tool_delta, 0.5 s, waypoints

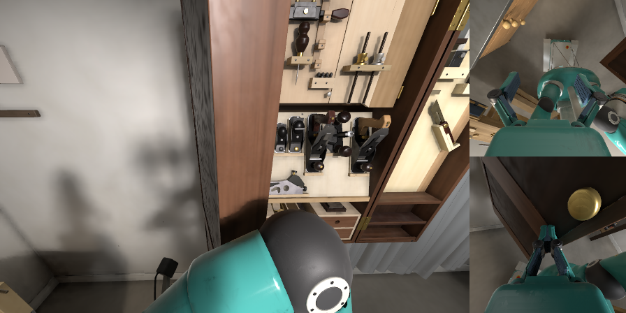R -46 422 206, 51 44 74, 84 -44 -32, 0. L -392 310 8, 0 100 0, 69 0 73, 96. Camera 1541, 0 42 91, 100 0 0

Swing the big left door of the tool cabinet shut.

R529578591485492507500 L500500500500500500500
